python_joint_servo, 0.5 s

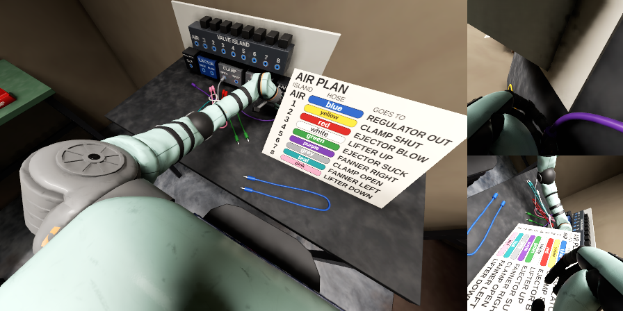R joints 17 143 -15 131 -12 35 78, 363 -271 292, 33 -9 -94, 25 97 0, 13, tips 14 22 90, 14 58 91, 5 36 62. L joints 54 21 -24 53 -131 68 78, 646 113 11, 43 0 -90, -6 100 -3, 0, tips 16 -27 90, 17 -49 92, 5 -30 79. Torso joints 280. Base. Head 30 56. Camera 98 35 540, 41 28 -87, 50 -87 -5
right.servo_j([0.300, 2.500, -0.261, 2.294, -0.205, 0.602, 1.367])
right.gripper.move(0.013)
right.move_thumb(0.014, 0.022, 0.090)
right.move_index(0.014, 0.058, 0.091)
right.move_middle(0.005, 0.036, 0.062)
left.servo_j([0.940, 0.365, -0.416, 0.922, -2.282, 1.190, 1.354])
left.gripper.move(0.000)
left.move_thumb(0.016, -0.027, 0.090)
left.move_index(0.017, -0.049, 0.092)
left.move_middle(0.005, -0.030, 0.079)
torso.move(0.280)
base.move(0.000, 0.000, 0.000)
head.move(0.522, 0.977)

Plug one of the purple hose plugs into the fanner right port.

right.move_middle(0.006, 0.036, 0.062)
left.servo_j([0.940, 0.368, -0.416, 0.931, -2.284, 1.194, 1.361])
left.move_thumb(0.017, -0.036, 0.086)
left.move_index(0.017, -0.040, 0.086)
left.move_middle(0.005, -0.027, 0.076)
